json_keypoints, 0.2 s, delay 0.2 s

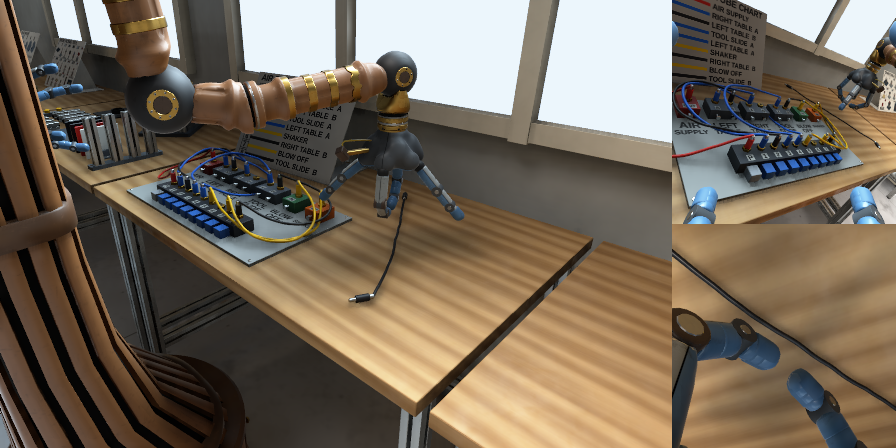R 496 -428 85, 0 0 -100, 90 43 0, 17, tips 0 -18 163, 146 0 157, 0 18 163, -145 0 159. L 123 296 244, 84 -55 2, -19 -26 95, 195, tips 0 110 179, 110 0 179, 0 -109 179, -109 0 179. Camera -220 -1006 505, 63 64 -44, 72 -70 0
{"right": {"points": [495.4, -427.9, 205.3, 479.3, -435.7, 85.2, 512.3, -420.1, 85.3], "thumb": [0.0, -18.2, 162.7], "index": [145.9, 0.1, 157.4], "middle": [-0.4, 18.0, 162.8], "ring": [-144.7, 0.1, 158.8]}, "left": {"points": [22.1, 362.1, 242.5, 102.2, 268.1, 346.2, 142.9, 324.8, 142.4], "thumb": [0.0, 109.8, 178.6], "index": [110.1, 0.0, 178.6], "middle": [0.0, -109.4, 179.4], "ring": [-109.3, 0.0, 179.3]}}

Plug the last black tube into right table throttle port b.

{"right": {"points": [464.1, -448.6, 203.6, 450.9, -460.3, 83.6, 477.9, -436.3, 83.7], "thumb": [0.0, -17.4, 162.6], "index": [145.9, 0.2, 157.3], "middle": [-0.4, 17.5, 162.8], "ring": [-146.3, 0.1, 157.9]}, "left": {"points": [22.3, 362.1, 242.5, 102.4, 268.2, 346.2, 143.0, 324.7, 142.4], "thumb": [0.0, 110.3, 178.7], "index": [110.2, 0.0, 178.5], "middle": [0.0, -109.8, 179.2], "ring": [-109.9, 0.0, 179.5]}}
